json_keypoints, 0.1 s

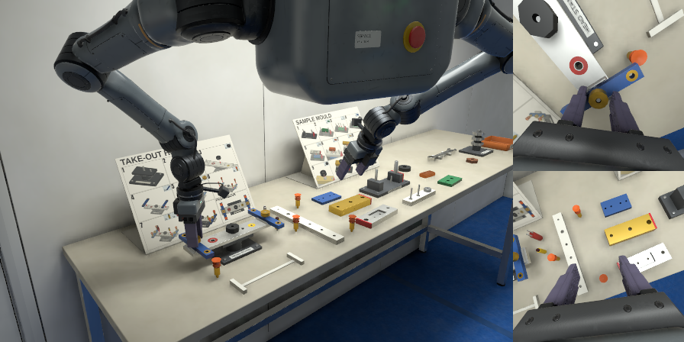R 341 -305 195, 53 0 -85, 0 -100 0, 66. L 371 199 86, -1 -1 -100, -84 54 0, 39. Base. Camera -585 478 618, 85 -42 -33, -45 -89 -3
{"right": {"points": [277.6, -305.2, 296.7, 340.7, -262.3, 194.7, 340.7, -348.0, 194.6]}, "left": {"points": [371.6, 200.0, 206.4, 345.9, 214.7, 86.3, 395.8, 182.4, 86.4]}, "base": [0.0, 0.0, 0.000]}

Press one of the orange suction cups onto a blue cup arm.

{"left": {"points": [371.7, 199.9, 206.4, 346.0, 214.6, 86.4, 395.8, 182.3, 86.5]}, "base": [-0.1, 0.2, 0.000]}
